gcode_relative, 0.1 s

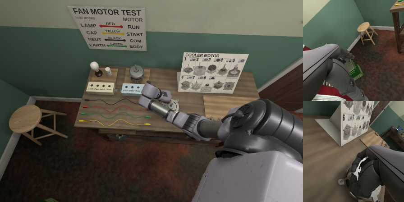R 349 -450 81, 1 0 -100, -70 -71 -1, 0, tips 14 34 108, 22 54 109, 5 45 63, -12 42 56, -28 40 51. L 266 414 198, 0 0 -100, -99 -14 0, 96, tips 15 12 123, 26 -105 124, 5 -106 125, -16 -106 122, -40 -102 103. Base. Head -57 65. Camera 193 -51 953, 23 -35 -91, -84 -54 0

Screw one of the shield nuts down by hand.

T1 G91 G1 X0.2 Y-0.6 Z0.6 A-0.4 B0.0 C12.3 S5.8
T1 M100 (thumb) 1.3 -4.5 0.1
T1 M100 (index) 1.1 4.4 -0.3
T1 M100 (middle) 0.0 -1.0 4.0
T1 M100 (ring) 0.1 -0.8 4.0
T1 M100 (little) -0.4 -0.6 3.5
